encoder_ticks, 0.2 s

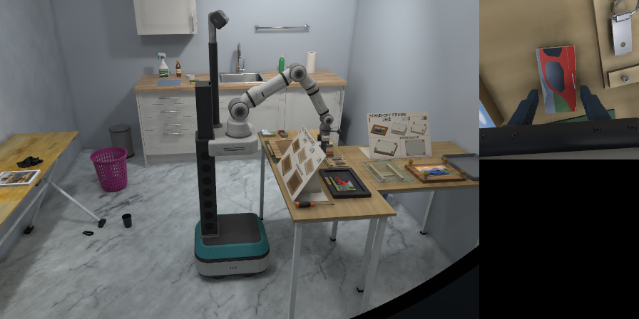R joints -3 54 96 0 30 13, 623 29 831, 0 0 -100, -17 -99 0, 61. Torso joints 580. Base. Camera -129 -2016 1802, 9 89 -44, 100 -10 0
2014,2661,3142,2046,2389,2196,61,580,0,0,2048

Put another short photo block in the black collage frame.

2014,2665,3140,2046,2386,2196,61,580,0,0,2048
